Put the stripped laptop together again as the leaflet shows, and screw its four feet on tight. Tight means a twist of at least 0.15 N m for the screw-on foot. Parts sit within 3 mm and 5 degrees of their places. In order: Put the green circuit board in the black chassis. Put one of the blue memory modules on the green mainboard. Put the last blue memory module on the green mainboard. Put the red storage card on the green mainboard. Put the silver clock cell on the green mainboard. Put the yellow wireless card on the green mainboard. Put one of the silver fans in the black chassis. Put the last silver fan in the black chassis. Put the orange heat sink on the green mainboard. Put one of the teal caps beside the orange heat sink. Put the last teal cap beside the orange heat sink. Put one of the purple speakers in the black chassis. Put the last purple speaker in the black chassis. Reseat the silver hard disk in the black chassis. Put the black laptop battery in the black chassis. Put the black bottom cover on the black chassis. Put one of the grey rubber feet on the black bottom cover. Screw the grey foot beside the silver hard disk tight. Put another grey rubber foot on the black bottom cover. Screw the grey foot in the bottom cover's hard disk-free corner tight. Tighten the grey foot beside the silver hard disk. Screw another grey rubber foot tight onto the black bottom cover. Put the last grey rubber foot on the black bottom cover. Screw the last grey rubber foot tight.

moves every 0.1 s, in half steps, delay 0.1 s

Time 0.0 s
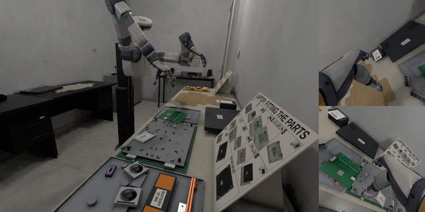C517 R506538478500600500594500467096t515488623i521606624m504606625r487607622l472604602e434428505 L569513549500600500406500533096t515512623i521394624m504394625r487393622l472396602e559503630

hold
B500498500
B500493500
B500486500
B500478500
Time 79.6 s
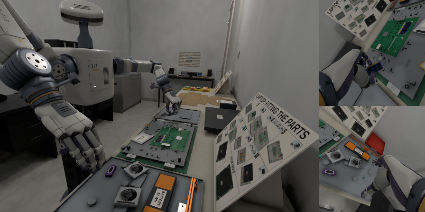C517 R451558328500600500594500465096t515488623i521606624m504606625r487607622l472604602e379448355 L519583464501600497430503571014t517474607i518435608m506455565r490458558l478459553e494520565

L475502434505464504500e561512413
L476506432505464504500
L474512431503464503500
L474520431502466501500
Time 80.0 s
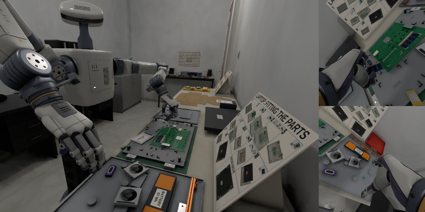C517 R451558328500600500594500465096t515488623i521606624m504606625r487607622l472604602e379448356 L513584450499600500414499550014t518474607i518435608m506455565r490458558l478459553e506524545

L474526431502470501500e533526389
L477530434502474501500
L484532445501480498500
L489534470
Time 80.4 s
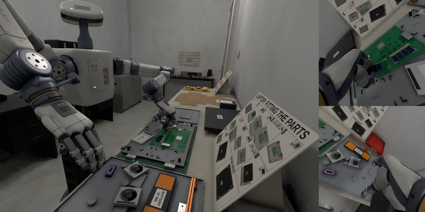C517 R451558328500600500594500465096t515488623i521606624m504606625r487607622l472604602e379448356 L509590437498600500406498533014t518474607i518435608m506455565r490458558l478459553e511530524

L496528492
L499516502
hold
hold
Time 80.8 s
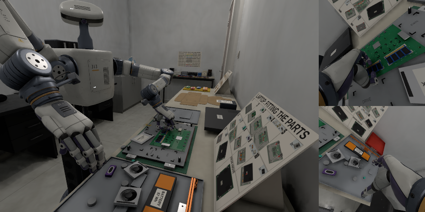C517 R451558328500600500594500465096t515488623i521606624m504606625r487607622l472604602e379448356 L509594436499600500405499532012t518473606i518437607m506455565r490458558l478459553e511532522

Lt500497499i501505499r500499499l500500499
hold
Lt500496501i500503501m500501509r501502508l501502507
Lt500496501i500503501
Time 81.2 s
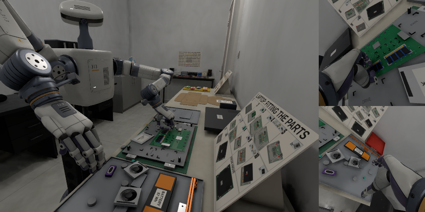C517 R451558328500600500594500465096t515488623i521606624m504606625r487607622l472604602e379448356 L508594435499600500405499532006t517470605i519442607m506456567r490458559l478460554e511532522

Lt500496501i500504501
Lt500496500i500504500
Lt500496500i500505500m500500501
Lt500496500i500503500
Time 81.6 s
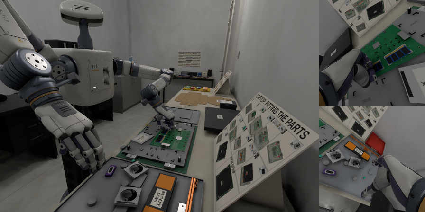C517 R451558328500600500594500465096t515488623i521606624m504606625r487607622l472604602e379448356 L508594435499600500405499532000t517465606i519447608m506456574r491460566l479461559e511532522

Li500497500
L500502500498500496500
L500502500498500493500
L497504500498500493500
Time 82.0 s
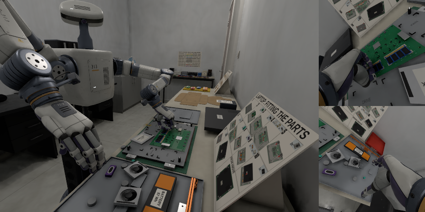C517 R451558328500600500594500465096t515488623i521606624m504606625r487607622l472604602e379448356 L509594436501600499405501532000t518462606i519445608m506456574r491460566l479461559e511533522

L497502500498500493500
L500504500
L500504500498500499500
L500504500
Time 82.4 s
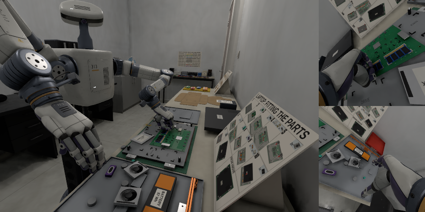C517 R451558328500600500594500465096t515488623i521606624m504606625r487607622l472604602e379448356 L508595435504600498405505532000t517462606i519444608m506456574r491460566l479461559e511534522

L500506500
L502506501
L502506501
L502506501i499499500
L500508500t500501501
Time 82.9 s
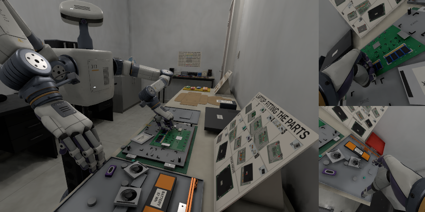C517 R451558328500600500594500465096t515488623i521606624m504606625r487607622l472604602e379448356 L508595435505600498405505532000t517462605i519444607m506456574r491460566l479461559e511534523

Li499499501
L500510500
L501512498
L501500498500500500500
L500500500
Lt501501502
hold
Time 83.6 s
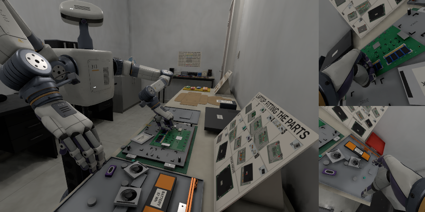C517 R451558328500600500594500465096t515488623i521606624m504606625r487607622l472604602e379448356 L508595435505600497405505532000t517462606i519444608m506456574r491460566l479461559e511534523

hold
hold
L502488501t501503501i500498500
L505472504t500507501i499495499
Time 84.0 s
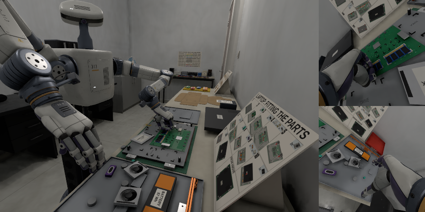C517 R451558328500600500594500465096t515488623i521606624m504606625r487607622l472604602e379448356 L508594436505600498405505532000t518463607i518443608m506456574r491460566l479461559e511534523

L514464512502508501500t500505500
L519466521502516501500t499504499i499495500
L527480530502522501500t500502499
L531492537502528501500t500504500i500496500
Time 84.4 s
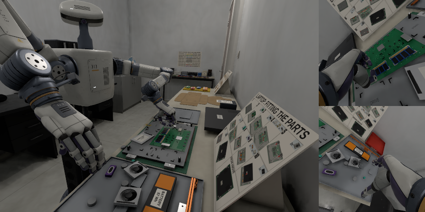C517 R451558328500600500594500465096t515488623i521606624m504606625r487607622l472604602e379448356 L512588440504600498409504541007t518468607i518437608m506456574r491460566l479461559e510529531

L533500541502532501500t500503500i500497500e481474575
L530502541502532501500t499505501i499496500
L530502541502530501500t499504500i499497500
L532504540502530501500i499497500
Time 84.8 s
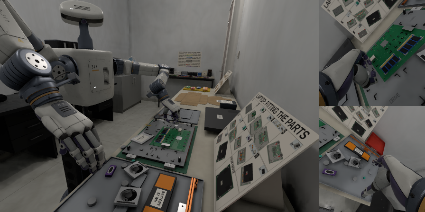C517 R451558328500600500594500465096t515488623i521606624m504606625r487607622l472604602e379448356 L519588448503600499421503561014t517474607i517433608m506456574r491460566l479461559e505524546

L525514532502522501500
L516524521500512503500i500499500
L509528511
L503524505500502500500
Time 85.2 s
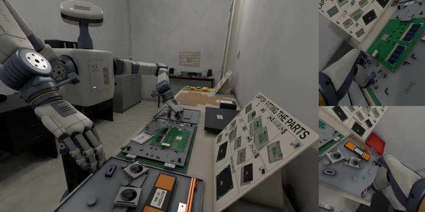C517 R451558328500600500594500465096t515488623i521606624m504606625r487607622l472604602e379448356 L523592453501600499428501570016t517475607i517431608m506456574r491460566l479461559e502524552

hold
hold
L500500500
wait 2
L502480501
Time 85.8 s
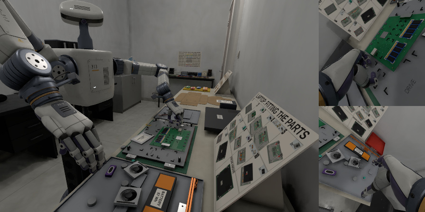C517 R451558328500600500594500465096t515488623i521606624m504606625r487607622l472604602e379448356 L523594454502600499428502570016t517475607i517431608m506456574r491460566l479461559e502525552

L505460504
L504446514e493466518
L498446527500502500500t500501500
L489458551500504500500
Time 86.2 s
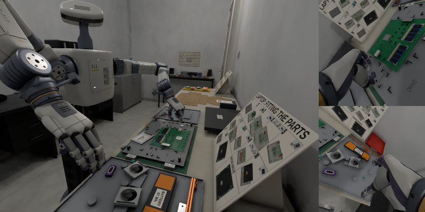C517 R451559328500600500594500465096t515488623i521606624m504606625r487607622l472604602e379448356 L523585456502600499429502570016t517475607i517431608m506456574r491460566l479461559e500519556

L480476573502506501500i500499500
L478486581502506501500
L479488577502506501500t500501500
L479488577500506503500
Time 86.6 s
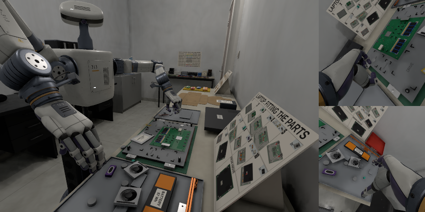C517 R451558328500600500594500465096t515488623i521606624m504606625r487607622l472604602e379448356 L519580470502600500431501573017t517475607i517430608m506456574r491460566l479461559e488518571

L481488575500506503500
L483492572502506501500
L485494564500506500500
L486496548
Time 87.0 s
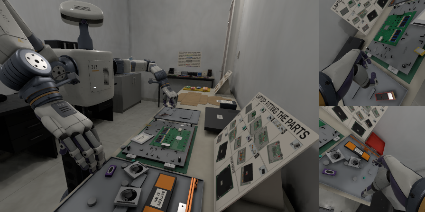C517 R451558328500600500594500465096t515488623i521606624m504606625r487607622l472604602e379448356 L515578486501600500435500576018t517476607i517430608m506456574r491460566l479461559e472517584

L488496532
L494498516502502501500
hold
hold
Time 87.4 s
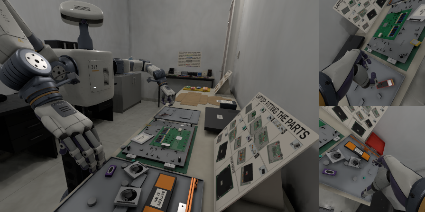C517 R451558328500600500594500465096t515488623i521606624m504606625r487607622l472604602e379448356 L513577492501600500436500577018t517476607i517430608m506456574r491460566l479461559e467517587

L500500500
hold
hold
L497508510494502500500
L493518520490506499500
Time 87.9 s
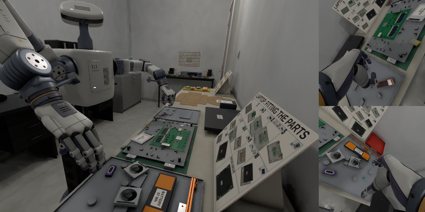C517 R451558328500600500594500465096t515488623i521606624m504606625r487607622l472604602e379448356 L513577492500600500436500577018t517476607i517430608m506456574r491460566l479461559e466518587

L488530532486512501500
L483536538482516503500
L485540542477516502500
L486542541479514500500
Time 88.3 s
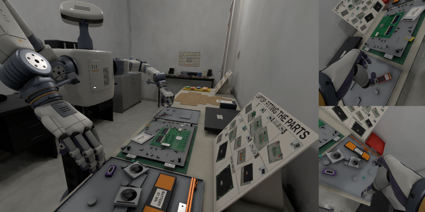C517 R451558328500600500594500465096t515488623i521606624m504606625r487607622l472604602e379448356 L510584498499599488443509582018t517476607i517430608m506456574r491460566l479461559e454518592

L492542528487510500500
L497540510493506499500
L496532499
L495522496
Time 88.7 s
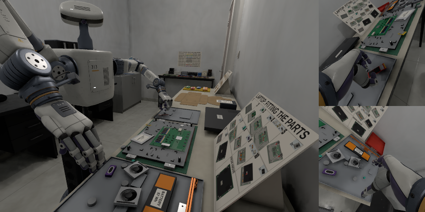C517 R451558328500600500594500465096t515488623i521606624m504606625r487607622l472604602e379448356 L509592503498598479449517584018t517476607i517430608m506456574r491460566l479461559e452518593

L497512497
hold
hold
hold
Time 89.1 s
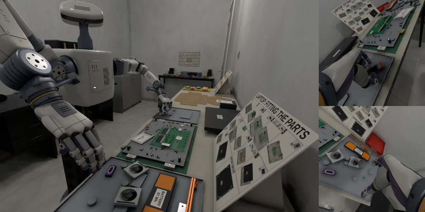C517 R451558328500600500594500465096t515488623i521606624m504606625r487607622l472604602e379448356 L508595502498598479449517584018t517476607i517430608m506456574r491460566l479461559e453518592

hold
L500502500
L500506500
L501508498498500499500
L501510498
L500512500497500497500
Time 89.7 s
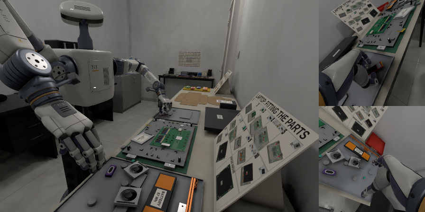C517 R451558328500600500594500465096t515488623i521606624m504606625r487607622l472604602e379448356 L508596502499598479449517584018t517476607i517430608m506456574r491460566l479461559e454518592

L501512498
L501510498
L501510498
L501508498
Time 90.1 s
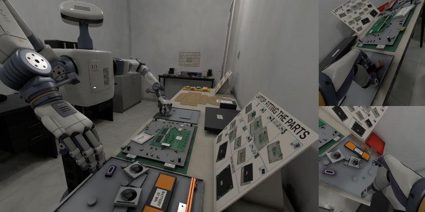C517 R451558328500600500594500465096t515488623i521606624m504606625r487607622l472604602e379448356 L509598502500597478449519584018t517476606i517430608m506456574r491460566l479461559e455518592

L500500500
Lt500501500
Lt500501500
hold
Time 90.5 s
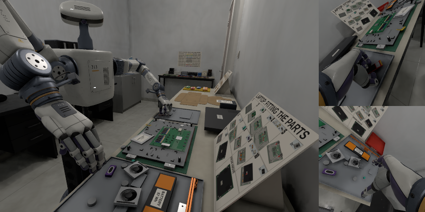C517 R451558328500600500594500465096t515488623i521606624m504606625r487607622l472604602e379448356 L509598502499598478449519584018t517477606i517430608m506456574r491460566l479461559e455518592

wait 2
Lt500495500i500505500
hold
Li501505500
Li501505500
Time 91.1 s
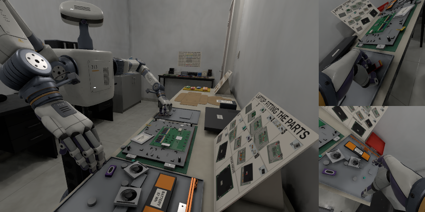C517 R451558328500600500594500465096t515488623i521606624m504606625r487607622l472604602e379448356 L509598502499598478449519584013t517473606i517434608m506456574r491460566l479461559e455518592

Lt501498500i501505500
Lt500498500i500505500
Lt500501500i500501500
Lt500499499i500503498m500500498r500500499l500500499
Lt500498499m500500497r500500497l500500497
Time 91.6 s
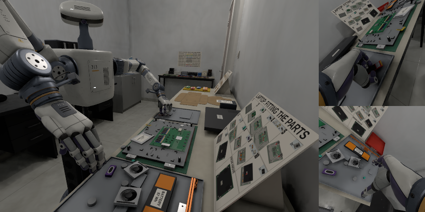C517 R451558328500600500594500465096t515488623i521606624m504606625r487607622l472604602e379448356 L509598502499597478449519584010t517472606i518439608m506456574r491460565l479461559e455518592

Lt501496499i501504499m500500497
Lt500497499m500500497r500500497l500500497
Lm500500497r500500497
Li500504498m500500497l500499498
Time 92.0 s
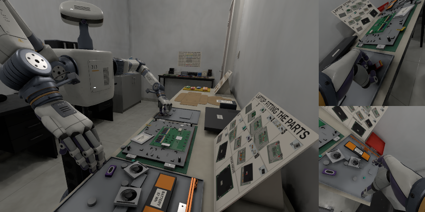C517 R451558328500600500594500465096t515488623i521606624m504606625r487607622l472604602e379448356 L509598502500597478449519584008t518470606i518438609m507456570r491460561l479461556e455518592

L500500500m500500497r499499498
L499496502
L500488503
L500480506
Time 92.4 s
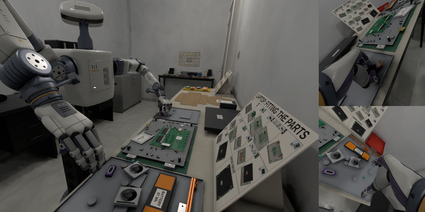C517 R451558328500600500594500465096t515488623i521606624m504606625r487607622l472604602e379448356 L508597502499598478449519584008t518470606i518438608m507456567r490459560l479460554e454518592

L503472500
L503466484500494500500
L504462467502488501500
L504462451503484503500
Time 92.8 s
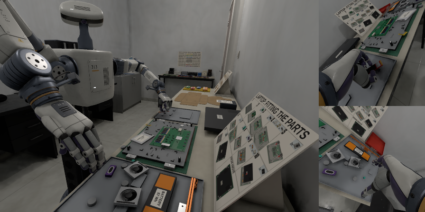C517 R451558328500600500594500465096t515488623i521606624m504606625r487607622l472604602e379448356 L509590499500598478445518582008t518470606i518438608m507456567r490459560l479460554e453517592

L506464437504482501500
L510478427506478502500
L518492420509474502500
L520498412512472502500
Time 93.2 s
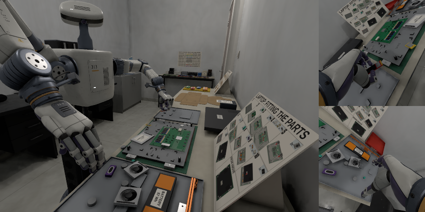C517 R451558328500600500594500465096t515488623i521606624m504606625r487607622l472604602e380448356 L511585485501599483433513573007t518470606i518438608m507456567r490459560l479460554e468519586

L518500405512470502500
L514502399513468503500e626514394
L514504394513466503500
L515504395513468503500
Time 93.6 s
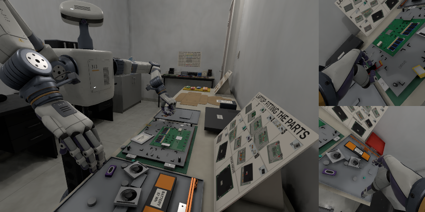C517 R451558328500600500594500465096t515488623i521606624m504606625r487607622l472604602e379448356 L515586464502600493418506557007t518470606i518438608m507456567r490459560l479460554e494523565

L513504401513468503500e587510357
L512506405512472502500t499500499i501505497r500499499l500500499
L509516406507478501500
L506526413502484501500
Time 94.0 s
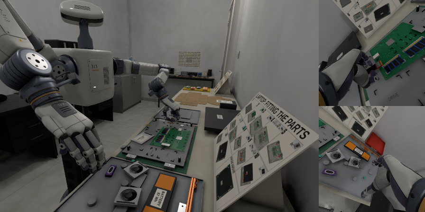C517 R451558328500600500594500465096t515488623i521606624m504606625r487607622l472604602e379448356 L518588444500600500408500540008t517470606i518439608m507456567r490458559l478460554e509526536

L505528423500488500500e519520406
L504528446500492500500
L502528473500496500500
L501522493
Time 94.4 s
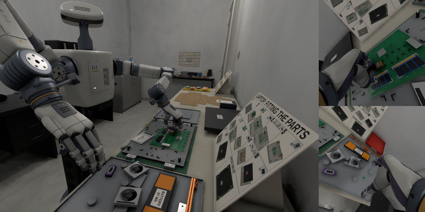C517 R451558328500600500594500465096t515488623i521606624m504606625r487607622l472604602e380448357 L519594432500600501406499534008t517471606i518439608m507456567r490458559l478460553e512530521

L500512500
hold
hold
hold
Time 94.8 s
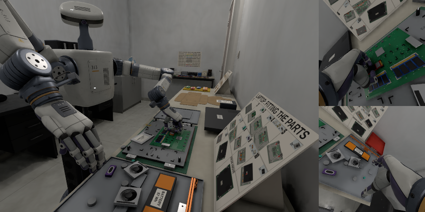C517 R451558328500600500594500465096t515488623i521606624m504606625r487607622l472604602e380448357 L519595432500600500406500534008t517471606i518439608m507456567r490458559l478460553e512531521

hold
L502502501500502500500
hold
L499504502
hold
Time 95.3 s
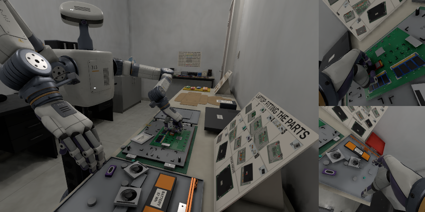C517 R451558328500600500594500465096t515488623i521606624m504606625r487607622l472604602e380448357 L519595432500600500406500535008t517471606i518439608m507456567r490458559l478460553e511531522

L500504500
L500504500
L500504500
hold
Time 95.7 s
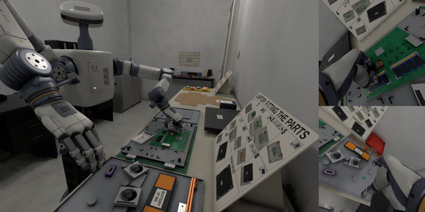C517 R451558328500600500594500465096t515488623i521606624m504606625r487607622l472604602e380448357 L519596432500600500406500535008t517471606i518439607m507456567r490458559l478460553e511532522

L500500500
hold
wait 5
Lt499499500i500503499
Li500501500
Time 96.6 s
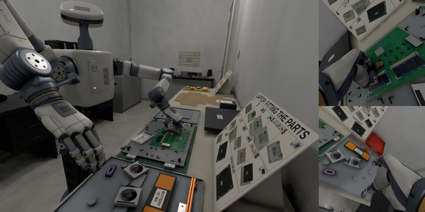C517 R451558328500600500594500465096t515488623i521606624m504606625r487607622l472604602e380448357 L519596432500600500406500535008t517471606i518439607m507456567r490458559l478460553e511532522

Lt500501500i500499500
L500500500t500504500i500497500
Lt500505501i500496500
hold
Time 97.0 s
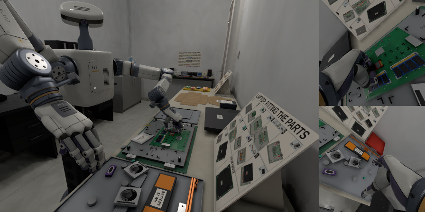C517 R451558328500600500594500465096t515488623i521606624m504606625r487607622l472604602e380448357 L519596432500600500406500535012t517474606i518436608m507456567r490458559l478460553e511531522

Lt500503500
hold
L499500502
L500496500
L500492500t500499500i499498500m500500508r500502507l501501506
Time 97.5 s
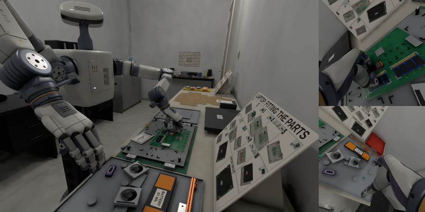C517 R451558328500600500594500465096t515488623i521606624m504606625r487607622l472604602e380448357 L519595432500600500406500535016t517476606i518435608m507456567r490458559l478460553e511531522

L498490499498500493500t500498500m500500506r500501504l500501504
L497490500496500489500m500500506
Lt500499500r500500502l500500502
Lt500499500r500500502
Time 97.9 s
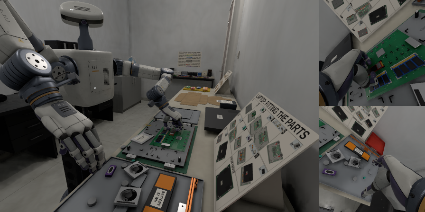C517 R451558328500600500594500465096t515488623i521606624m504606625r487607622l472604602e380448357 L518593432505600499406505535014t517474606i517433608m507457574r490460564l478461558e511531522

Lr500500502
Lt501495500i501505500r500500501
hold
Lt500496500i500505500
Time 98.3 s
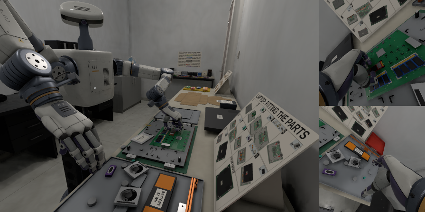C517 R451558328500600500594500465096t515488623i521606624m504606625r487607622l472604602e380448357 L519594432505600499406505535009t518470606i518436608m507457574r490460566l479461559e511531522

Li501505500
Lt500499500i501505500
Lt500498500i501505500
Lt500497500i500503500
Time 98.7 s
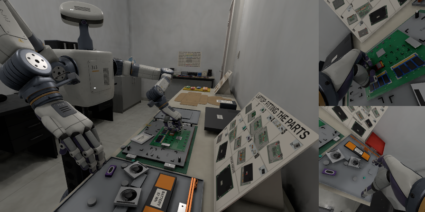C517 R451558328500600500594500465096t515488623i521606624m504606625r487607622l472604602e380448357 L519594432505600499406505535003t518468606i519442608m507457574r490460566l479461560e511531522

Lt500496500
Lt500496500
Lt500497500
Lt500500499i500503499m500500499r500500499l500500499
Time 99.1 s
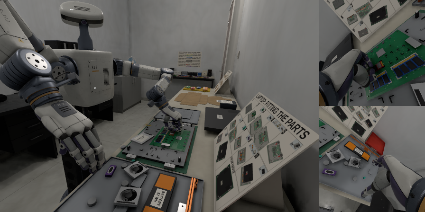C517 R451558328500600500594500465096t515488623i521606624m504606625r487607622l472604602e380448357 L519594432505600499406505535000t518463606i519443608m507457574r490460566l479461559e511531522

Lt500499500i500501500m499500500r500500501l501500500
Lt500499499i500502499m500500499r500500499
Lt500499500i500499500m500500501r500500501l500500501
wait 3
L500504500
L500506500
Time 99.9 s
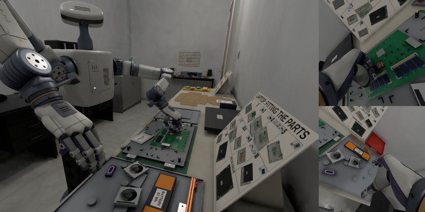C517 R451558328500600500594500465096t515488623i521606624m504606625r487607622l472604602e380448357 L519594432505600499406505535000t518463606i519444608m506457575r490460566l478461560e511531522

L501506498
L501504498
L500504500
L500504500
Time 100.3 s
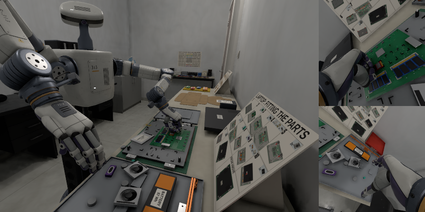C517 R451558328500600500594500465096t515488623i521606624m504606625r487607622l472604602e380448357 L519595432505600499406505535000t518463606i519444608m506457575r490460566l478461560e511532522

L502504501
L502506501
L499506502t500500501
L499506502
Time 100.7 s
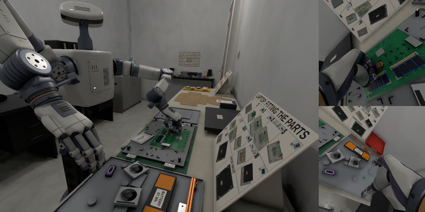C517 R451558328500600500594500465096t515488623i521606624m504606625r487607622l472604602e380448357 L519595432505600499406505535000t518462606i519444607m506457575r490460566l478461560e511532522

L500508500i500500501
L500510500
hold
L501502498500500500500i499499501
